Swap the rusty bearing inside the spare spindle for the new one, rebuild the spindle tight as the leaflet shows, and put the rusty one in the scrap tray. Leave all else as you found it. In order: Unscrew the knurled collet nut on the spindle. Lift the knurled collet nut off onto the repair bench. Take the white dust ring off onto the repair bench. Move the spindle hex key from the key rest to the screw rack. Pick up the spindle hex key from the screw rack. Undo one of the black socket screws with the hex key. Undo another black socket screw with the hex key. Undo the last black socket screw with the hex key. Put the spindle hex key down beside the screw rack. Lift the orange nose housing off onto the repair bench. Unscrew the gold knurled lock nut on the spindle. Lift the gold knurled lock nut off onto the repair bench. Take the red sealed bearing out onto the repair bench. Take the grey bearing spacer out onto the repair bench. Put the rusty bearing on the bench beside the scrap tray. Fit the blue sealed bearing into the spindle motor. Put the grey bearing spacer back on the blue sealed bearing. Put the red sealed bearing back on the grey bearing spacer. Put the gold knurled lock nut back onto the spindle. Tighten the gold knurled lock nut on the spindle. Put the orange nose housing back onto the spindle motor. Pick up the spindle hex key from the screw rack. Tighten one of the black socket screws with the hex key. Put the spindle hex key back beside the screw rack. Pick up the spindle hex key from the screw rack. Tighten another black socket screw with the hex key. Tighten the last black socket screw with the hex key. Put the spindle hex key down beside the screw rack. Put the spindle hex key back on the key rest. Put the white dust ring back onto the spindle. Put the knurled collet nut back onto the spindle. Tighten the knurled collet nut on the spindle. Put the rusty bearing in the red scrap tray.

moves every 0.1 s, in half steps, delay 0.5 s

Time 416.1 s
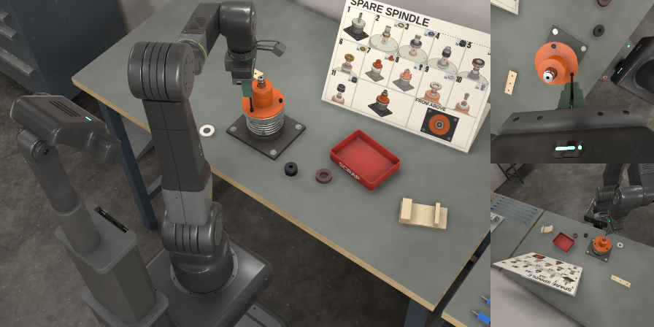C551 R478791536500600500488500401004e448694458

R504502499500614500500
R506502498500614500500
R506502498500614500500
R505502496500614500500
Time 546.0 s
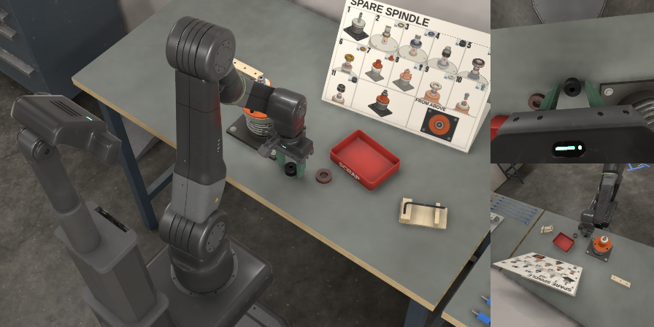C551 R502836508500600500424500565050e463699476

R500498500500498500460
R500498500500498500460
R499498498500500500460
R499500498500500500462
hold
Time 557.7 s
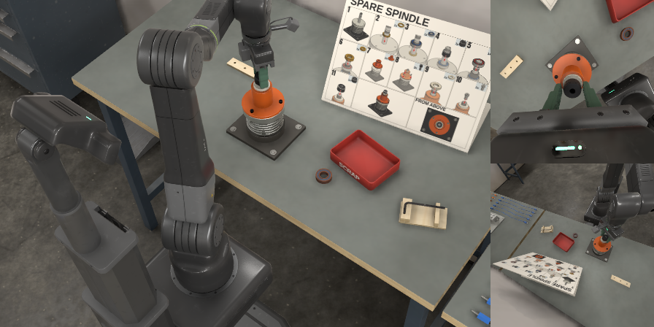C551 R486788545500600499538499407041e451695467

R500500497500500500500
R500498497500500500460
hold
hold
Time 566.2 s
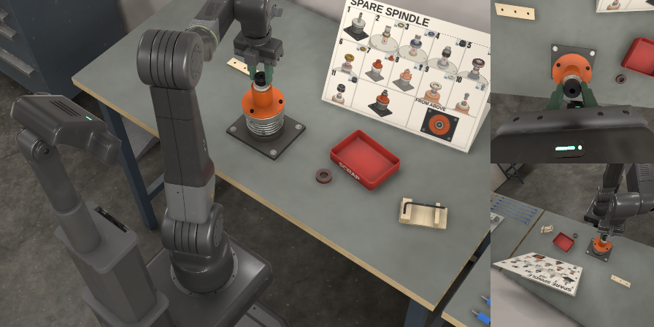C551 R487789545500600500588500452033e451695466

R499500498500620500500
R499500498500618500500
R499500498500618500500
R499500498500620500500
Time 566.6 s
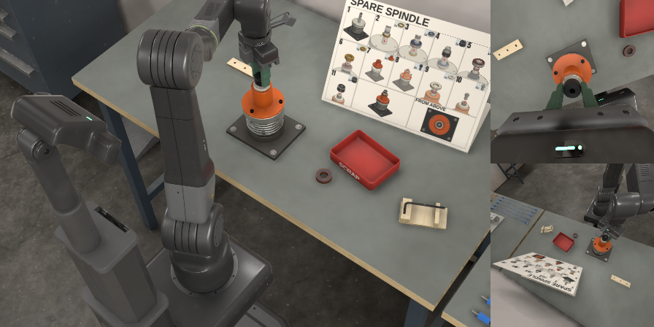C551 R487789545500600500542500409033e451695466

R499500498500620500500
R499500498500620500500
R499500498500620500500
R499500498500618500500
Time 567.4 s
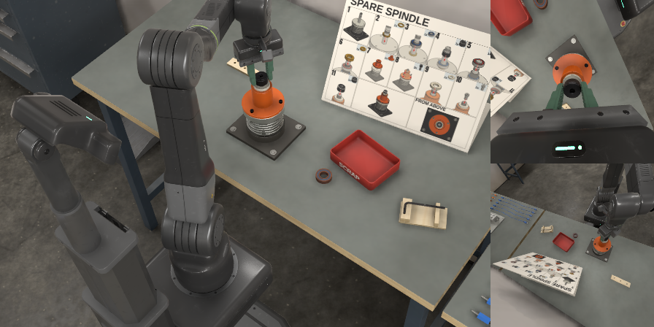C551 R486789545500600500403500477033e451695467

R500500500500618500500
R500500500500620500500
R500500500500620500500
R500500500500620500500
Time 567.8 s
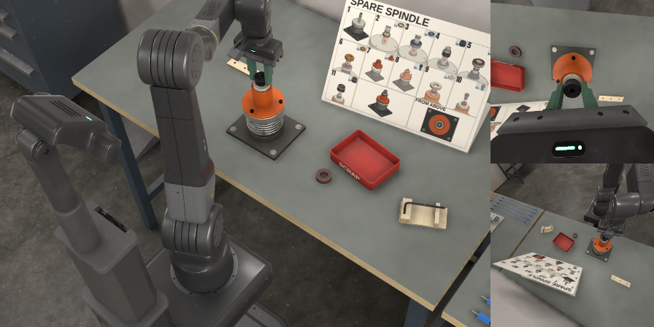C551 R486789545500600500421500561033e451695467

R500500500500618500500
R500500497500618500500
R500500497500620500500
R500500497500620500500
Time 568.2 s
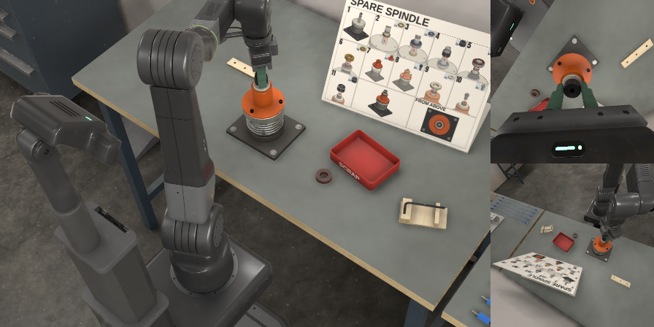C551 R486789545500600500486500599033e451695467

R500500497500616500500
R500500497500580500500
hold
R499500498500506500500
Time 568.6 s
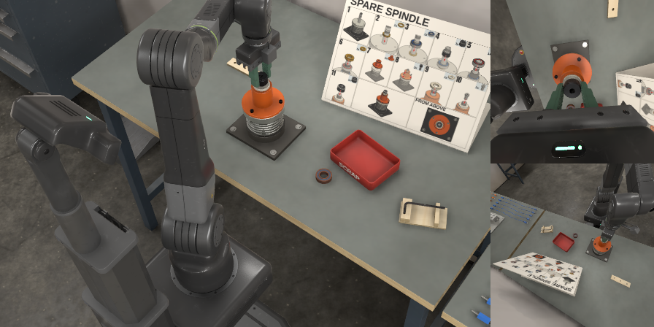C551 R486789545500600500575500566033e451695467

hold
hold
R500500497500500500514
R500500497500500500508
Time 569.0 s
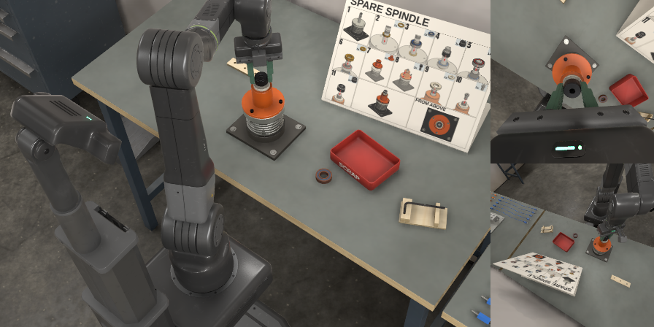C551 R486789545500600500600500503033e451695466

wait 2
R500500500500496500500
R500498500500460500500
R499498498500414500500
R500498497500388500500
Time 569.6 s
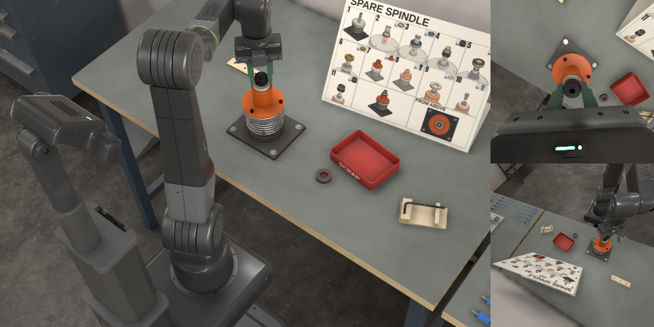C551 R486789545500600500600500502033e451695466

R500500497500382500500
R500500500500380500500
R500500500500380500500
R499498498500382500500
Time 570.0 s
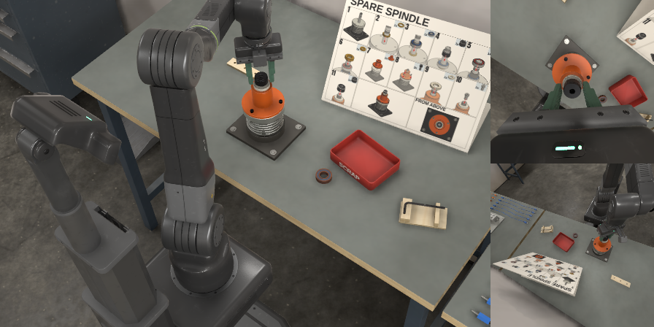C551 R486789545500600500600500507041e451695467

R500498497500382500500
R500498497500380500500
R502500499500380500500
R499500498500382500500
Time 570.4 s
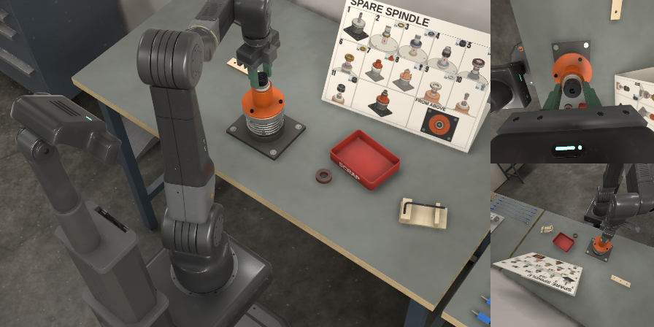C551 R486789545500600500554500584041e451695467

R499500498500382500500
R499498498500380500500
R502498499500380500500
R502500499500382500500
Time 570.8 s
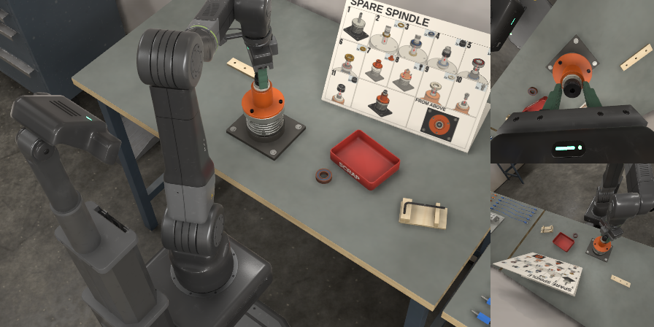C551 R486789545500600500469500595041e451695467

R500500497500382500500
R499500498500380500500
R499498498500380500500
R500498500500382500500
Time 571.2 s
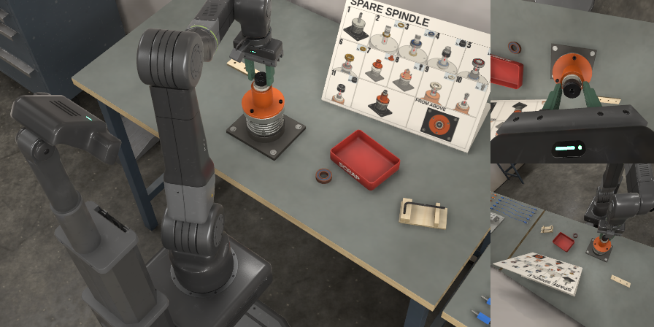C551 R486789545500600500407500536041e451695467

R502500499500382500500
R500500497500382500500
R500500497500380500500
R499498498502380499500
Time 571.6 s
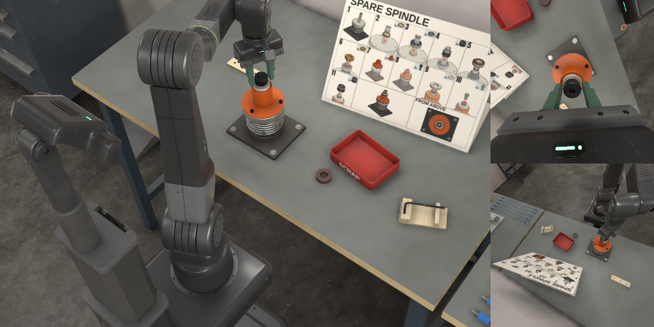C551 R486789545500600500413500451041e451695467

R500498500502382499500
R499498498500382500500
R502500499500384500500
R502500499500420500500
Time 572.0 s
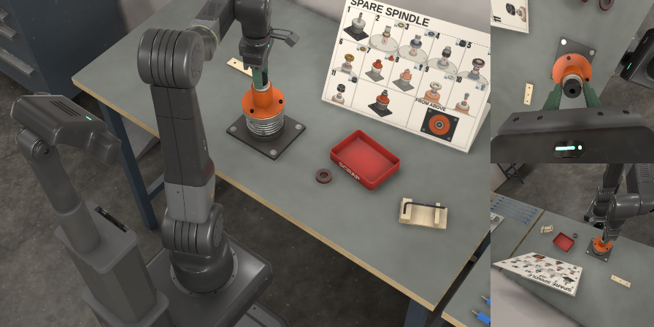C551 R487789545500600500472499404041e451695467

R500500497500468500500
R499498498500494500500
hold
hold
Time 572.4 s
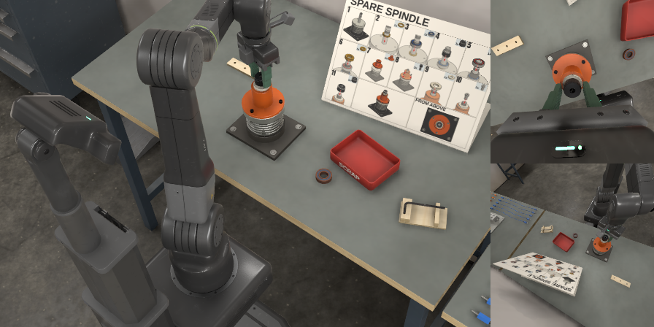C551 R486789545500600500565500424041e451695467

hold
R500500497500500500460
hold
hold
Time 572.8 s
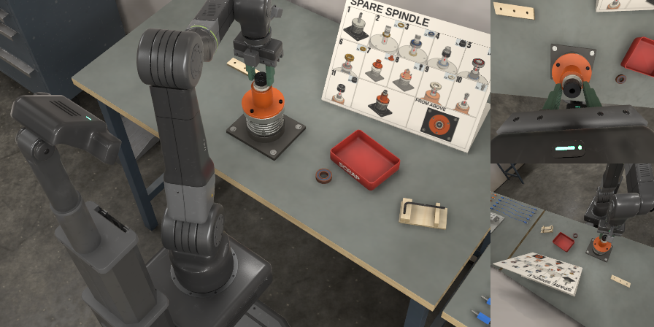C551 R486789545500600500588500452041e451695467

hold
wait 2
R500500500500518500500
R500500500500564500500
R500500500500602500500
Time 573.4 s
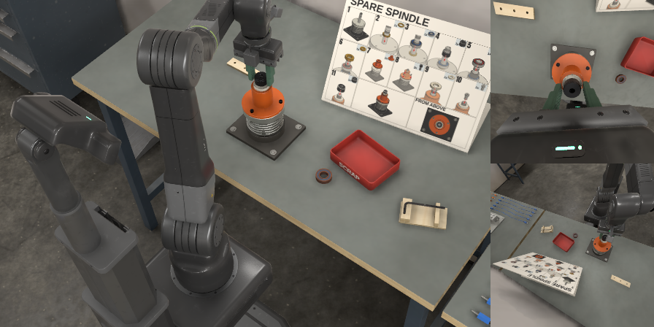C551 R486789545500600500588500452033e451695467

R500500500500616500500
R502500499500618500500
R502500499500620500500
R502500499500620500500
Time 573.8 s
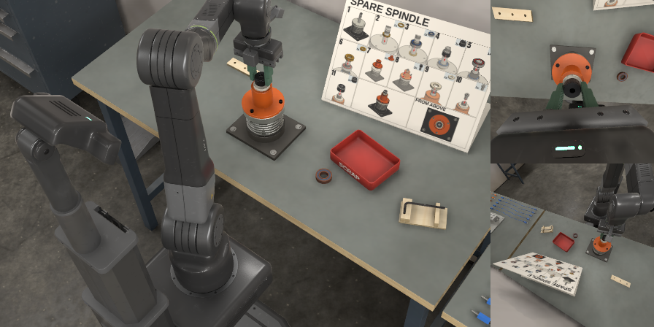C551 R486789545500600500582500443033e451695467

R502500499500620500500
R500500497500620500500
R500500497500618500500
R500500497500618500500
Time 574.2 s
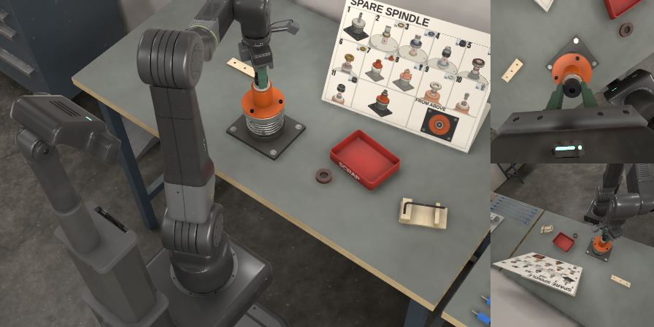C551 R486789545500600500521500402033e451695467

R500500497500620500500
R500500497500620500500
R500500497500618500500
R500500497500618500500
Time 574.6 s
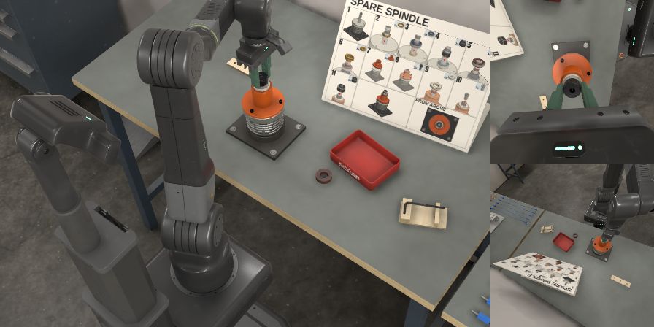C551 R486789545500600500437500422033e451695467

R500500497500620500500
R499500498500620500500
R499500498500620500500
R499500498500620500500
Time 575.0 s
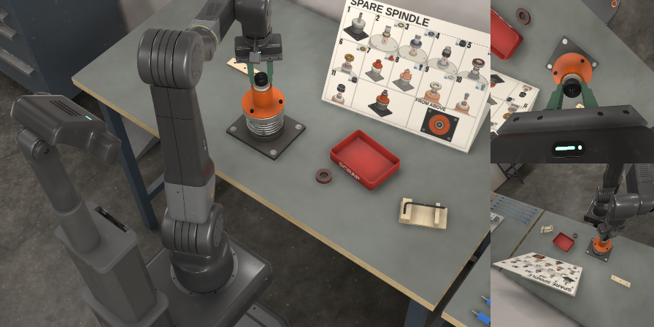C551 R486789545499600500401499510033e451695467

R499500498500618500500
R499500498500618500500
R499500498500620500500
R499500498500620500500
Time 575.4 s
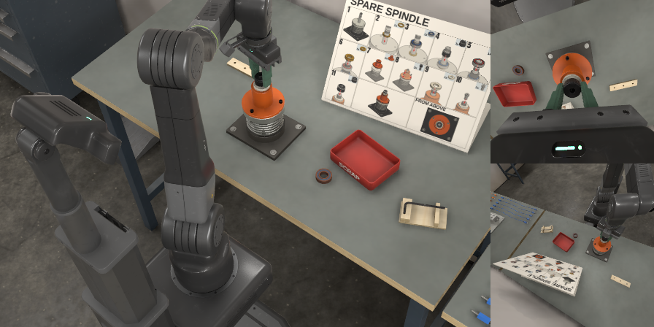C551 R487789545500600501445499583033e451695467

R499500498500618500500
R499500498500618500500
R499500498500620500500
R500500500500602500500
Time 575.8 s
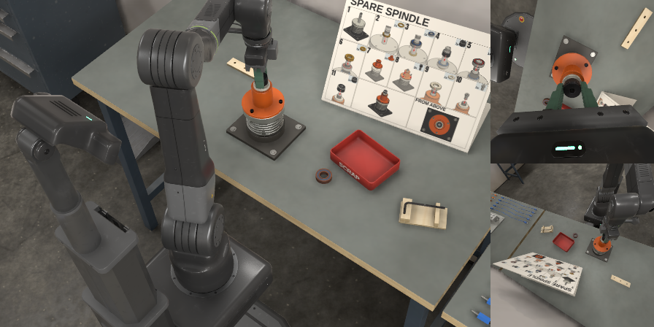C551 R487789545500600501530499595033e451695467

R500498500500556500500
hold
hold
R500498500500500500514
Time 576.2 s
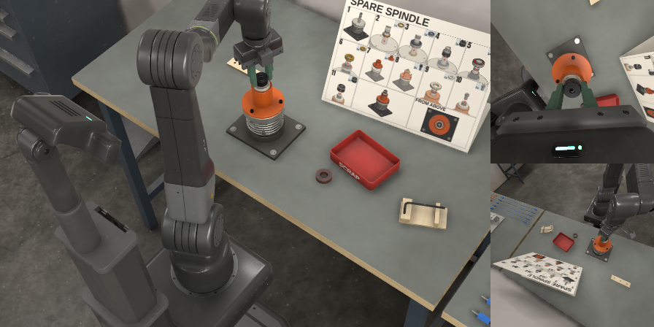C551 R487789545500600500593499537033e451695466

R500498500500500500508
hold
hold
R500500497500496500500
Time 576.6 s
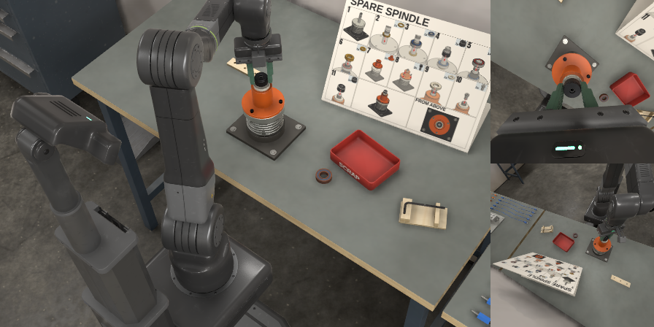C551 R486789544501600500600499502033e451695467

R500500497500464500500
R499500498500422500500
R499500498500398500500
R499498498500394500500
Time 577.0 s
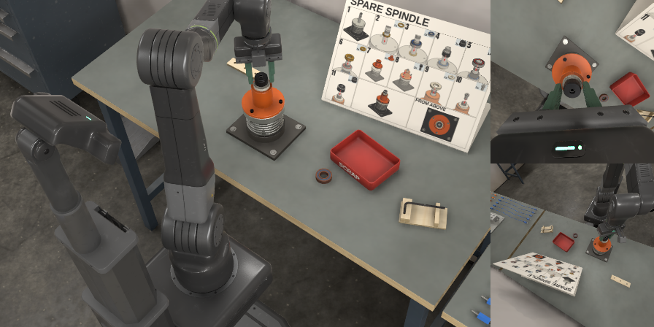C551 R487789545501600500600499502041e451695467

R502498499500394500500
R502500499500392500500
R499500498498392501500
R499500498498394501500
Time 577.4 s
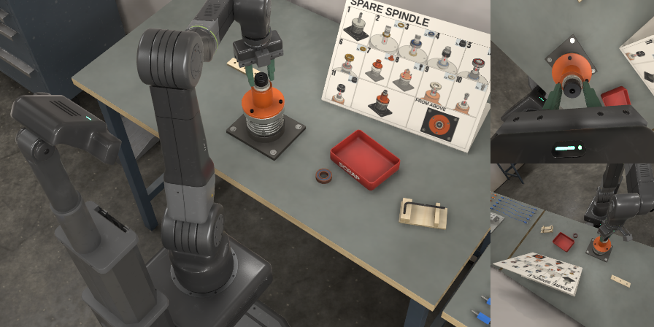C551 R486789545501600500595499530041e451695467

R500498500500394500500
R500498497500392500500
R500498497500392500500
R500500497500394500500
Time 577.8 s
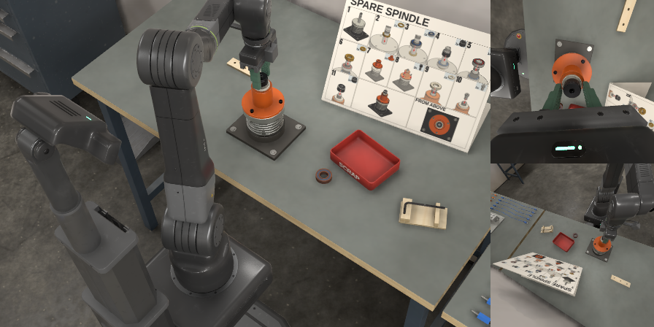C551 R487789545500600500536500593041e451695467

R499500498500394500500
R499500498500392500500
R500498500500392500500
R502498499500396500500
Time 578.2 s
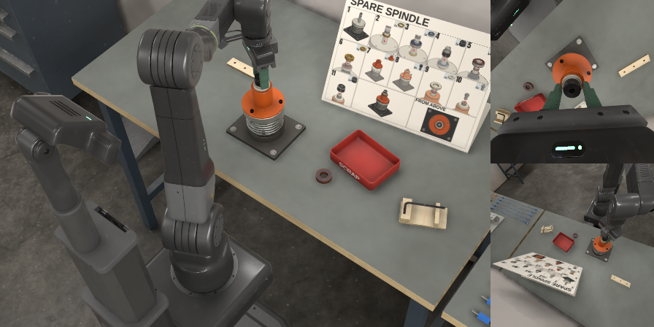C551 R486789545500600500458500591041e451695467

R500500497500430500500
R500500497500472500500
R499500498500494500500
hold
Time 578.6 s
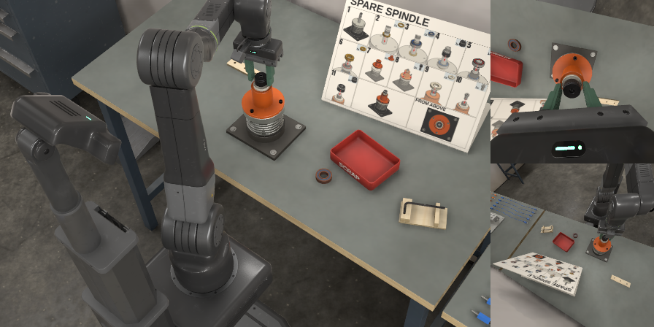C551 R486789545500600500410500543041e451695467

R500498500500500500460
R502498499
hold
hold
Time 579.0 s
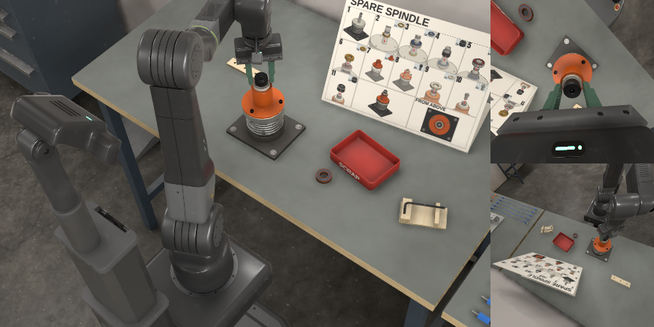C551 R486789545500600500400500492041e451695467

hold
hold
R499500498500504500500
R499500498500540500500
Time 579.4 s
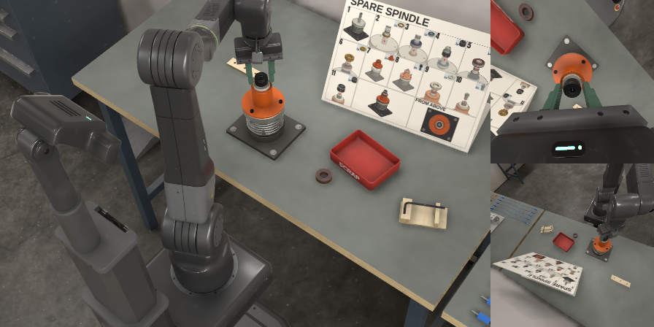C551 R486789545500600500400500492041e451695467

R499500498500586500500
R499500498500610500500
R499500498500616500500
R499500498500618500500
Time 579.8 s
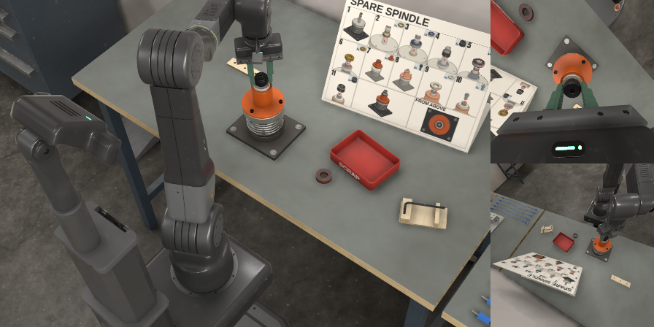C551 R486789545500600500400500492033e451695467

R499500498500618500500
R499500498500618500500
R499500498500618500500
R499500498500618500500
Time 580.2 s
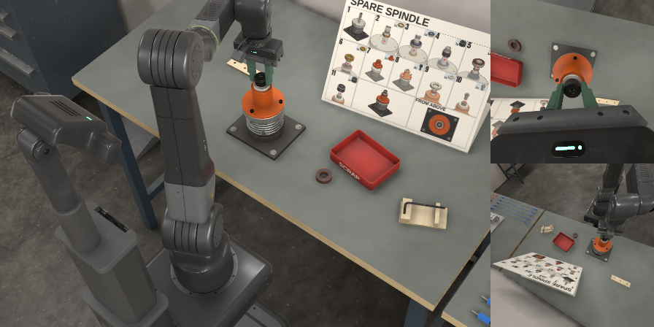C551 R486789545500600500415500553033e451695467

R499500498500616500500
R499500498500602500500
R499500498500582500500
R499500498500570500500
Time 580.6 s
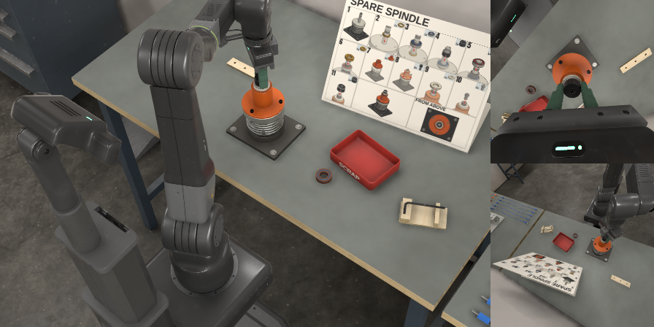C551 R486789545500600500486500599033e451695467

R499500498500568500500
R500498497500570500500
R500498497500570500500
R500498497500570500500
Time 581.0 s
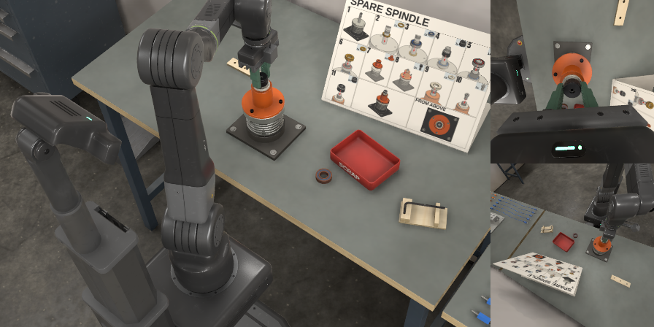C551 R486789545500600500561500580033e451695467

R499500498500568500500
R499500498500548500500
hold
hold
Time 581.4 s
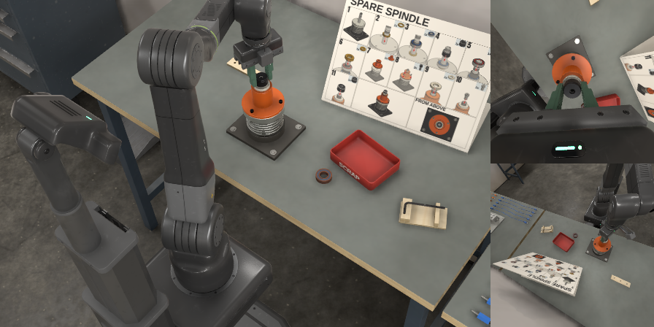C551 R486789545500600500591500541034e451695467

R500498497502502499514
R500498497502502499508
hold
hold
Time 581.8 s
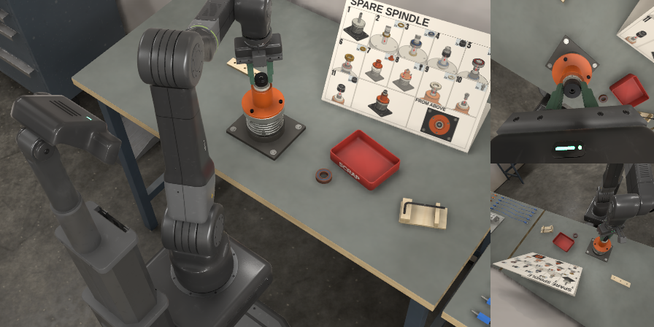C551 R486789545500600500600500503033e451695467

R500500500500500500500
hold
R500500500500498500500
R499498498500464500500
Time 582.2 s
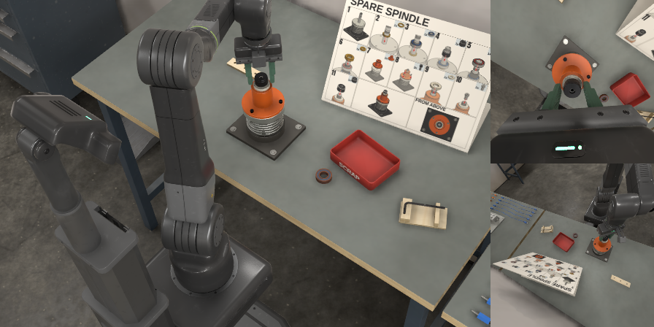C551 R486789545500600500600500503044e451695467

R499498498500422500500
R500498497500398500500
R502500499500392500500
R502500499500392500500
